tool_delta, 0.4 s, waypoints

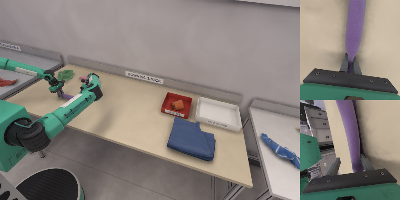R -521 856 1042, -43 62 -66, 20 77 60, 64. L -700 876 1100, 23 97 5, -32 12 -94, 13. Base. Camera 901, 4 62 78, 100 -7 0

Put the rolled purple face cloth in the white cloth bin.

R503508484481500496500 L500500500500500500495 B500500500
